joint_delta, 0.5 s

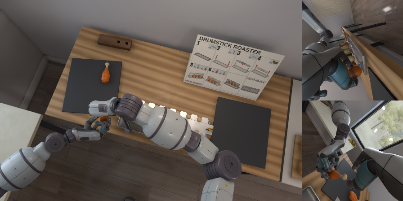R joints 86 10 -69 98 74 -60 -36, 604 303 207, 30 24 -92, -33 93 13, 25, tips 21 26 153, 22 90 155, 8 54 93. L joints -5 66 1 124 118 -19 -140, 572 311 92, 92 -14 -36, 15 99 -1, 20, tips 22 -30 153, 23 -87 155, 9 -55 79. Torso joints 506. Base. Camera 418 12 1216, 27 8 -96, 28 -96 0

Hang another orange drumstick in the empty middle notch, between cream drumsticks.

R498500499500497503499501t500500500i500500500m500500500 L492452550508502458451485t501489497i500511498m500500500 T501 B500500500
